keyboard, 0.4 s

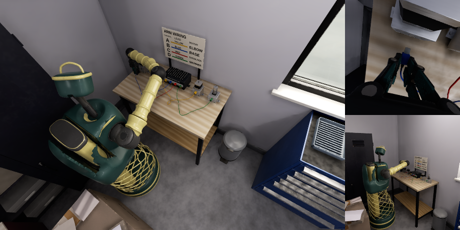R -461 1138 1316, 0 100 0, 84 0 -55, 17. Base. Camera 1201, -7 83 55, 100 8 0

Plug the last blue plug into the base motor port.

> d9 f1 w16 x17
